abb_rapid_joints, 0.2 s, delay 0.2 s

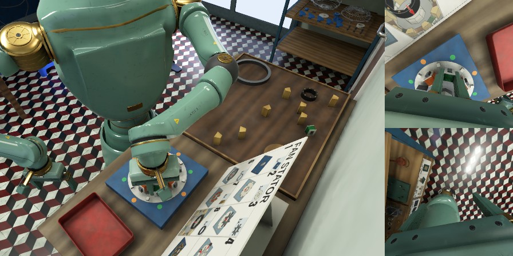R joints 75 83 -122 133 -158 63 -99, 247 -350 664, 0 0 -100, -50 -87 0, 110. L joints 97 -4 -86 65 120 -112 85, 538 -70 871, -1 0 -100, -35 -94 0, 23. Torso joints 225. Base. Camera 863 -155 1491, -57 33 -75, 48 88 1
T_ROB_R: MoveAbsJ [75.5,82.8,-121.8,133.0,-157.8,63.2,-98.5], vmax, fine, tool0;
T_ROB_R: g_MoveTo 110.0;
T_ROB_L: MoveAbsJ [97.5,-4.4,-85.9,64.8,120.3,-112.3,85.3], vmax, fine, tool0;
T_ROB_L: g_MoveTo 22.7;
Set_torso [225.4];
Set_base [0.0,0.0,0.0];

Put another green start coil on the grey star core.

T_ROB_L: MoveAbsJ [97.5,-4.0,-86.0,65.8,120.4,-112.3,85.8], vmax, fine, tool0;
T_ROB_L: g_MoveTo 12.9;
Set_base [0.2,-0.1,0.0];
